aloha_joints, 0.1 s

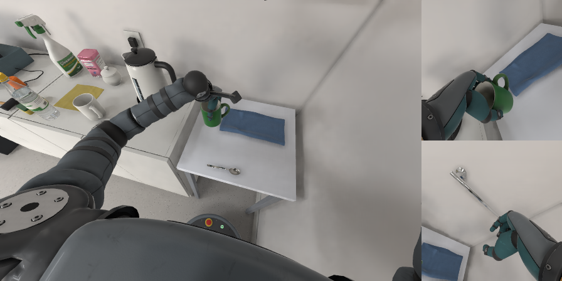R joints 125 -3 -83 59 -119 100 -122, 540 21 507, 28 -24 -93, 94 -12 31, 22, tips 15 21 124, 15 72 125, 7 43 74, -10 41 66, -22 39 59. L joints 50 34 -50 104 34 -85 45, 513 118 150, -1 1 -100, -100 8 1, 71, tips 15 -8 124, 20 -95 127, 3 -93 125, -13 -91 122, -27 -93 108. Torso joints 718. Camera 122 20 593, 50 14 -86, 27 -96 0
[0.881, 0.595, -0.878, 1.816, 0.587, -1.476, 0.787, 0.74, 0.015, -0.008, 0.124, 0.020, -0.095, 0.127, 0.003, -0.093, 0.125, -0.013, -0.091, 0.122, -0.027, -0.093, 0.108, 2.173, -0.052, -1.447, 1.032, -2.075, 1.738, -2.127, 0.23, 0.015, 0.021, 0.124, 0.015, 0.072, 0.125, 0.007, 0.043, 0.074, -0.010, 0.041, 0.066, -0.022, 0.039, 0.059, 0.718]

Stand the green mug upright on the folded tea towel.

[0.935, 0.472, -0.916, 1.665, 0.601, -1.390, 0.671, 0.59, 0.017, -0.046, 0.117, 0.019, -0.087, 0.129, 0.004, -0.077, 0.124, -0.013, -0.089, 0.122, -0.027, -0.093, 0.108, 2.173, -0.052, -1.447, 1.033, -2.075, 1.739, -2.127, 0.23, 0.015, 0.021, 0.125, 0.015, 0.072, 0.125, 0.007, 0.043, 0.074, -0.010, 0.041, 0.066, -0.021, 0.039, 0.059, 0.718]
